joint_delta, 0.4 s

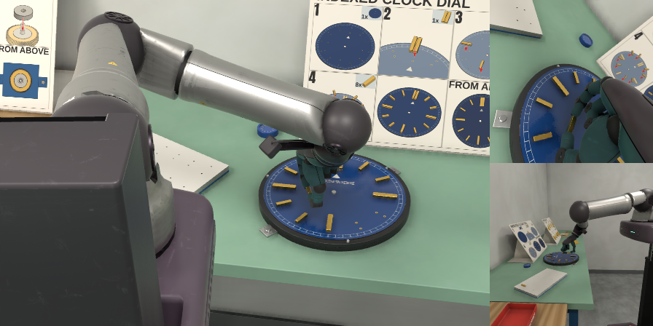R joints -9 99 -71 108 138 92 -118, 436 -243 52, 0 0 -100, 98 19 0, 13, tips 18 27 107, 18 66 107, 7 45 63, -10 42 56, -22 42 51. Torso joints 835. Base. Camera -539 -171 812, 82 3 -58, 2 -100 -2

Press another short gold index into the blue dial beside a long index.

R668489489390407556379487t500515493i502486493m500500500r500500500l501499501 B500500500
